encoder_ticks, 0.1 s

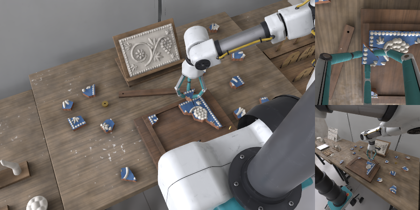R joints 81 49 -116 115 68 -64 -81, 476 -206 90, 0 -1 -100, -90 43 0, 28, tips 0 -19 198, 20 11 199, -17 10 200. Torso joints 540. Base. Camera -75 159 997, 50 -21 -84, -38 -93 0
2964,2602,731,3360,2823,1316,1121,28,0,-19,198,20,11,199,-17,10,200,540,0,0,2048

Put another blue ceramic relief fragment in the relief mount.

2961,2555,724,3407,2800,1298,1189,13,0,-6,195,-3,-2,191,6,2,192,538,0,0,2048
